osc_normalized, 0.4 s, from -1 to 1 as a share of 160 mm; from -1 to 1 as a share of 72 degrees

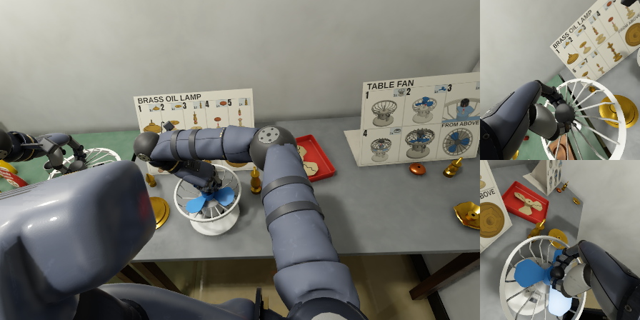R 476 33 163, 0 0 -100, 4 -100 0, 19, tips 16 28 124, 24 62 125, 7 63 126, -10 42 57, -22 41 51. L 451 370 288, 0 0 -100, -100 0 0, 32, tips 16 -21 124, 24 -68 125, 7 -67 125, -10 -43 56, -22 -42 51. Camera 28 -159 820, 64 12 -76, 8 -99 -8

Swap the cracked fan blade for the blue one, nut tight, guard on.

[-0.003, 0.004, 0.005, 0.001, 0.003, -0.660, 0.90, 0.000, 0.000, 0.000, 0.000, 0.000, 0.000, 0.000, 0.000, 0.000, 0.000, 0.000, 0.000, 0.000, 0.000, 0.000, 0.000, 0.000, 0.000, 0.000, 0.000, 0.000, 0.64, -0.007, 0.000, 0.006, 0.000, 0.000, 0.000, 0.000, 0.000, 0.000, 0.000, 0.000, 0.000, 0.000, 0.000, 0.000]
